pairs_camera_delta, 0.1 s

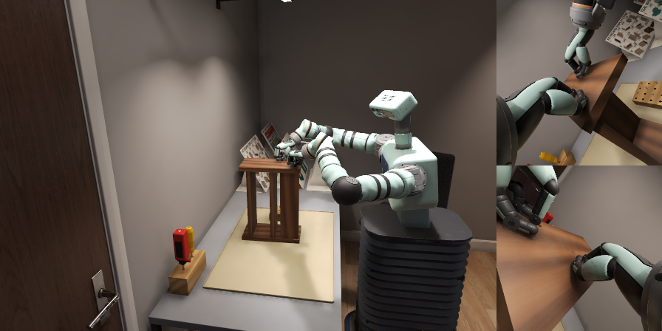R 136 -12 1595, -27 95 18, -91 -18 -38, 0, tips 29 56 84, 17 35 53, 4 34 54. L 184 17 1500, -20 84 51, 73 48 -50, 0, tips 30 -56 84, 17 -35 53, 5 -33 53. Base. Camera 821, -4 -95 -31

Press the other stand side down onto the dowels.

R: position x=-7 y=-9 z=-3 rotation rx=+0.9 ry=+0.1 rz=-0.1 thumb thumb_x=-1 thumb_y=-16 thumb_z=+11 index index_x=+0 index_y=+0 index_z=+0 middle middle_x=+0 middle_y=+0 middle_z=+0 | L: position x=-8 y=-11 z=-3 rotation rx=-1.0 ry=-0.3 rz=+0.0 thumb thumb_x=-4 thumb_y=+12 thumb_z=+9 index index_x=+0 index_y=+0 index_z=+1 middle middle_x=+0 middle_y=+0 middle_z=+0 | base forward=+0 left=+0 turn_left=+0.0
